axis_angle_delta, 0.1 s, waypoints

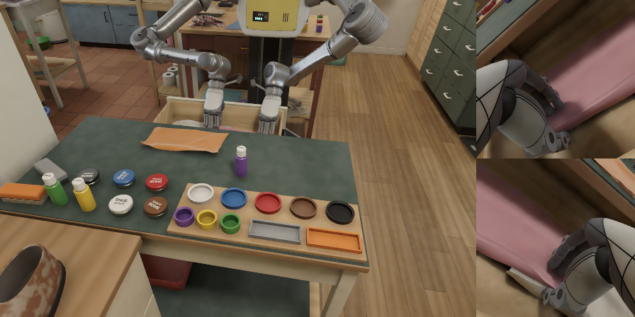R 498 -170 708, -7 0 -100, 99 -9 -7, 28, tips 15 29 134, 25 74 135, 6 74 135, -12 72 132. L 515 20 702, 2 0 -100, -100 6 -2, 32, tips 15 -26 134, 25 -75 135, 7 -74 135, -11 -76 131. Base. Camera 1506 62 1376, -77 -11 -63, -15 99 0

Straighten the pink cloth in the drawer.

right position: 0.2 0.1 0.1; rotation: 0.09 1.00 0.00 2.6; gripper: 2.7; thumb: 0.0 0.2 0.0; index: 0.0 -0.1 0.0; middle: 0.0 -0.1 0.0; ring: 0.0 -0.3 0.0
left position: -0.2 0.0 -0.2; rotation: -0.88 0.27 -0.39 0.2; gripper: 2.9; thumb: 0.0 -0.1 0.1; index: 0.0 0.0 0.0; middle: 0.0 0.1 0.0; ring: 0.0 0.3 0.0
base: 0.0 0.1 0.0
